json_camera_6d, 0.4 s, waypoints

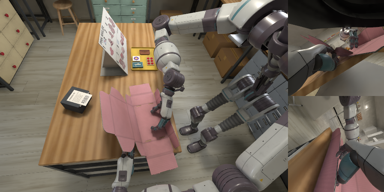R 59 132 799, -55 54 64, 9 80 -60, 83, tips 21 6 153, 31 109 155, 6 109 154. L -81 289 722, -4 -21 98, -5 98 21, 0, tips 44 -96 117, 40 -138 149, 8 -50 80. Base. Camera 1574, 6 -56 -83
{"right": {"position": [0.059, 0.132, 0.799], "rotation": [0.832, 0.268, 0.486, 0.093, 0.797, -0.597], "gripper": 0.083, "thumb": [0.021, 0.006, 0.153], "index": [0.031, 0.109, 0.155], "middle": [0.006, 0.109, 0.154]}, "left": {"position": [-0.081, 0.289, 0.722], "rotation": [0.998, 0.041, 0.047, -0.050, 0.977, 0.207], "gripper": 0.000, "thumb": [0.044, -0.096, 0.117], "index": [0.040, -0.138, 0.149], "middle": [0.008, -0.050, 0.080]}, "base": [0.000, 0.000, 0.000]}

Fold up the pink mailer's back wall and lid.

{"right": {"position": [0.057, 0.134, 0.805], "rotation": [0.835, 0.272, 0.478, 0.083, 0.796, -0.599], "gripper": 0.083, "thumb": [0.028, 0.006, 0.153], "index": [0.030, 0.109, 0.154], "middle": [0.006, 0.110, 0.154]}, "left": {"position": [-0.079, 0.277, 0.722], "rotation": [0.992, 0.125, -0.010, -0.124, 0.987, 0.107], "gripper": 0.000, "thumb": [0.045, -0.096, 0.117], "index": [0.041, -0.138, 0.149], "middle": [0.008, -0.050, 0.080]}, "base": [0.000, 0.000, 0.000]}
